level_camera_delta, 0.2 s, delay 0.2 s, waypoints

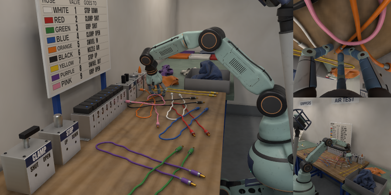R 63 444 1471, 23 91 35, -80 -3 60, 21, tips 0 -33 146, 8 8 146, -11 2 147. Base. Camera 461, 0 30 95, 100 1 0

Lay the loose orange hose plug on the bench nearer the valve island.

R500504504501499500490t500515500i501497500m502503499 B500500500
